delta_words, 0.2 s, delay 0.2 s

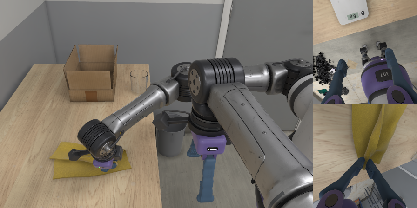R -117 616 596, 5 87 49, 10 -49 87, 3. L 99 414 377, 0 100 0, -6 0 100, 100. Camera 1543, 2 56 83, 100 -3 0

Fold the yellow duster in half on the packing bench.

R right 38 down 7 away 20 tipaway 5 ccw 13 close 3 L right 0
